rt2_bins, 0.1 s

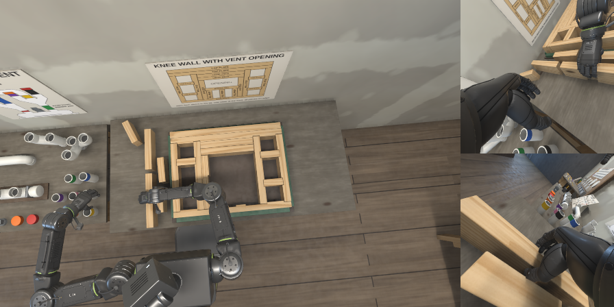R 369 216 67, 0 -3 -100, 1 100 -3, 42, tips 13 12 104, 18 66 106, 3 67 105, -11 67 103, -23 69 92. L 383 422 249, 0 -1 -100, -88 48 0, 48, tips 13 -9 104, 18 -70 105, 3 -69 105, -10 -70 102, -23 -72 92. Base. Camera 304 -232 1460, 20 -2 -98, -10 -100 0

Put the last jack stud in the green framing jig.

0 128 128 127 128 128 128 123 128 128 128 128 128 128 128 128 128 128 128 128 128 128 128 128 128 128 128 128 128 102 128 128 128 128 128 128 128 128 128 128 128 128 128 128 128 128 128 128
